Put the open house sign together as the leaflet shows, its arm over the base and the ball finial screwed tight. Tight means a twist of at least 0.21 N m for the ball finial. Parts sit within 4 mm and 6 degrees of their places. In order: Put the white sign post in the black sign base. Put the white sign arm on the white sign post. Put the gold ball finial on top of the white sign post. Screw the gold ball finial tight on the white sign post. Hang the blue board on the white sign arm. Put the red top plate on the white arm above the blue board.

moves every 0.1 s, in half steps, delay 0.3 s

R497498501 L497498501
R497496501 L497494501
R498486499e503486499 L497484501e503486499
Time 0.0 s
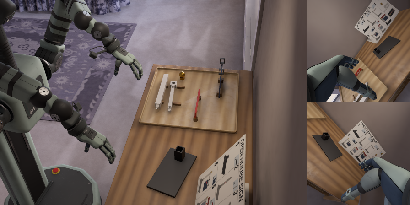C540 R450726461500600500595500468081t513490603i518589604m503589605r489590602e362646483 L468713551500600500405500532081t513510603i518411604m503411605r489410602e409655617

R498470499e505472498 L498472499e504470497
R497458501e503460499 L498460499e504460497
R497450501e500458500 L497450501e499456497
R497446501e500458500 L497446501e497456496
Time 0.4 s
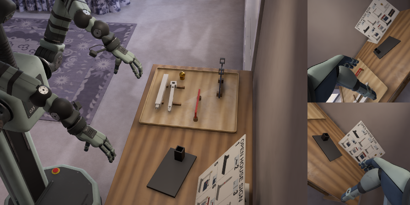C540 R450724461500600500595500468081t513490603i518589604m503589605r489590602e362645483 L468711551500600500405500532081t513510603i518411604m503411605r489410602e409653617

R498450499e500458500 L497450501e499458497
R498458499e503460499 L498458499e503460499
R498460499e503460499 L498460499e503460499
R497460501e503460499 L498460499e503460499
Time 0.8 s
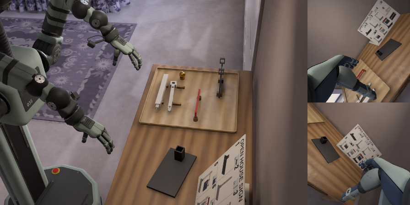C540 R450713461500600500595500468081t513490603i518589604m503589605r489590602e362636484 L468700551500600500405500532081t513510603i518411604m503411605r489410602e409644617

R497458501e503460499 L497458501e503460499
R497458501e503460499 L497458501e501460498
R497458501e503460499 L497458501e501460498
R498458499e504460500 L497458501e503460499
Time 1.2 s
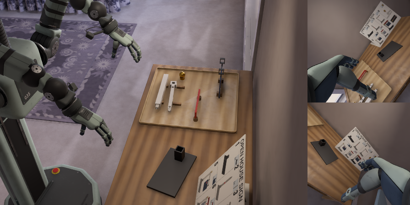C540 R450704461500600500595500468081t513490603i518589604m503589605r489590602e362627484 L468691551500600500405500532081t513510603i518411604m503411605r489410602e409635617

R498460499e505460498 L497460501e503460499
R497466501e508462497 L498468499e505462498
R497478501e508468497 L498478499e507468499
hold
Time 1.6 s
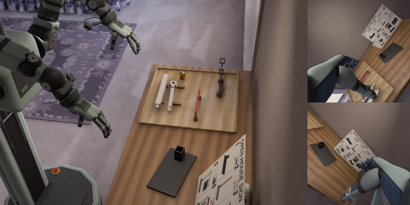C540 R450695461500600500595500468081t513490603i518589604m503589605r489590602e361618484 L468682551500600500405500532081t513510603i518411604m503411605r489410602e409626617

L497498501
hold
hold
hold
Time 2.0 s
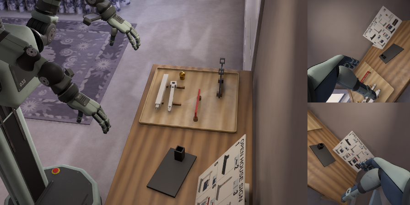C540 R450692461500600500595500468081t513490603i518589604m503589605r489590602e362612483 L468679551500600500405500532081t513510603i518411604m503411605r489410602e409620617

B501501498
B504503490
B509508477
B514513462
B519517449
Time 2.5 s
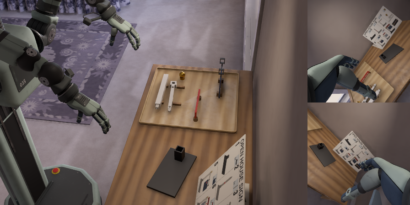C540 R449691461500600500595500467081t513490603i518589604m503589605r489590602e362612483 L468679551500600500405500532081t513510603i518411604m503411605r489410602e410620617

B524520439
B527522432
B529523427
B528523427
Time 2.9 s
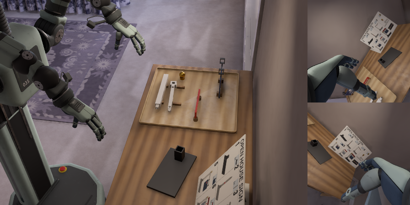C540 R447691454500600500592500460081t513490603i518589604m503589605r489590602e363612485 L473679542500600500408500540081t513510603i518411604m503411605r489410602e424620612

B527522431
B525520437
B521517445
B516514457
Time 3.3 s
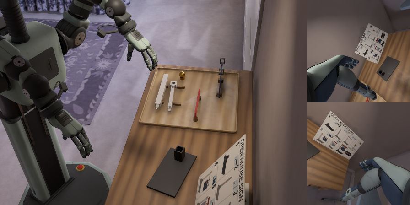C540 R440692440499600500581500442081t513490603i518589604m503589605r489590602e363612487 L484679521500600500419500558081t513510603i518411604m503411605r489410602e450620599

B511510471
B506505485
hold
hold
